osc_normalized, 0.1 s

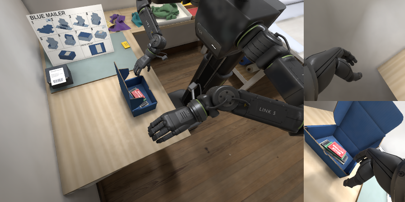R 416 -98 902, 1 1 -100, 98 20 1, 65, tips 13 0 104, 18 78 105, 3 78 105, -11 78 102, -23 79 90. L 565 322 1174, 51 0 -86, -86 0 -51, 31, tips 13 -18 104, 18 -62 105, 3 -61 105, -11 -62 102, -23 -63 92. Base. Camera 673 421 1597, -28 -40 -87, -90 42 9

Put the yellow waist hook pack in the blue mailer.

[-0.010, -0.151, -0.007, 0.000, 0.000, 0.000, -0.62, 0.000, 0.000, 0.000, 0.000, 0.000, 0.000, 0.000, 0.000, 0.000, 0.000, 0.000, 0.000, 0.000, 0.000, 0.000, 0.000, 0.000, 0.000, 0.000, 0.000, 0.000, 0.22, 0.000, 0.000, 0.000, 0.000, 0.000, 0.000, 0.000, 0.000, 0.000, 0.000, 0.000, 0.000, 0.000, 0.000, 0.000, 0.000, 0.000, 0.000]
